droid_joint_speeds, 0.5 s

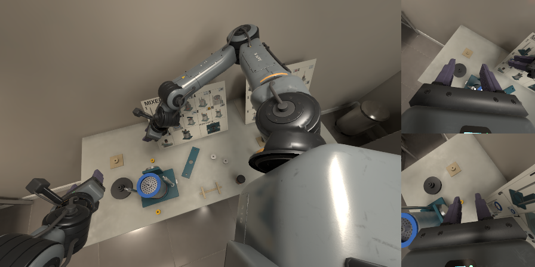R joints 58 74 -79 126 -43 -39 -66, 471 -299 224, 58 8 -81, 13 -99 0, 34. L joints 99 22 -101 111 -51 -29 -45, 525 -58 359, 56 -42 -72, -61 -79 -1, 58. Torso joints 536. Camera 174 -61 848, 10 -43 -90, -97 -22 0

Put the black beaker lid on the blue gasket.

[0.00, 0.00, 0.00, 0.00, 0.00, 0.00, 0.00, 0.64, -0.31, -0.13, -0.20, -0.55, 0.51, 0.06, -0.54, 0.38, 0.000]
